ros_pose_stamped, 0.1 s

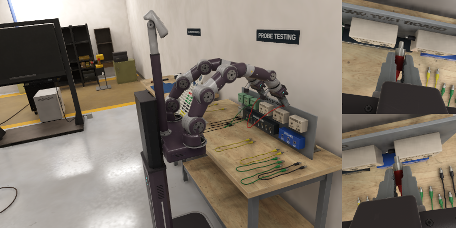R 653 -160 328, 54 0 -84, 0 -100 0, 13. L 652 39 327, 55 0 -84, 0 -100 0, 13. Base. Camera -354 -1326 867, 24 90 -35, 95 -29 -10
right_pose: {position: {x: 0.6528, y: -0.1599, z: 0.3285}, orientation: {x: -0.959, y: 0.002, z: -0.282, w: 0.000}}
right_gripper: {position: 0.0134}
left_pose: {position: {x: 0.6520, y: 0.0387, z: 0.3273}, orientation: {x: 0.958, y: -0.001, z: 0.286, w: 0.001}}
left_gripper: {position: 0.0134}
base: {forward: 0.0000, left: 0.0000, turn_left: 0.000}

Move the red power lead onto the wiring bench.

right_pose: {position: {x: 0.6526, y: -0.1596, z: 0.3287}, orientation: {x: -0.959, y: 0.002, z: -0.282, w: -0.001}}
right_gripper: {position: 0.0000}
left_pose: {position: {x: 0.6520, y: 0.0387, z: 0.3274}, orientation: {x: 0.958, y: -0.001, z: 0.286, w: 0.001}}
left_gripper: {position: 0.0002}
base: {forward: 0.0010, left: 0.0403, turn_left: 0.000}
